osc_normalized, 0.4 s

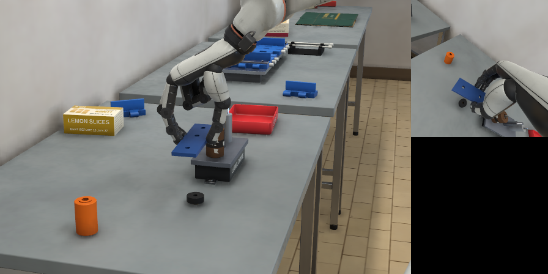R 606 113 997, 1 0 -100, 98 21 1, 43, tips 21 34 176, 33 98 178, 9 98 178, -14 60 79, -31 60 72. Base. Camera -4 1236 1404, 44 -84 -31, -89 -46 0

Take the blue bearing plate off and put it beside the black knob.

[-0.008, -0.004, -0.406, 0.108, -0.062, 0.001, 0.59, 0.000, 0.000, 0.000, 0.000, 0.000, 0.000, 0.000, 0.000, 0.000, 0.000, 0.000, 0.000, 0.000, 0.000, 0.000, 0.000, 0.000, 0.000]
